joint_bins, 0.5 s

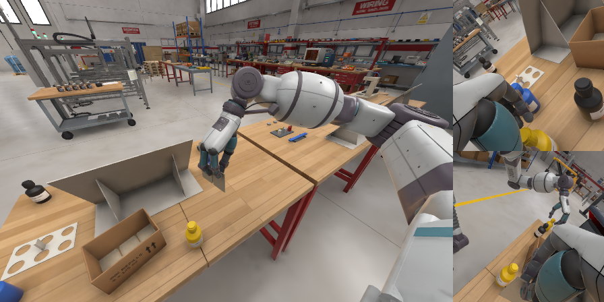R joints 108 72 -69 124 125 -76 -52, 505 -224 1106, 1 5 -100, -20 98 5, 0, tips 21 49 153, 30 66 154, 6 68 154. L joints 17 48 28 135 64 -89 2, 500 412 961, 0 0 -100, -94 34 0, 42, tips 21 -26 153, 30 -89 154, 6 -89 154. Torso joints 440. Base. Head -34 34. Camera 208 -50 1413, 68 -46 -57, -56 -83 0

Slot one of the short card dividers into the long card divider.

128 128 128 128 128 128 128 0 128 128 128 128 128 128 128 128 128 134 133 129 129 133 124 133 89 128 127 128 128 128 128 128 128 128 128 128 128 128 128 128
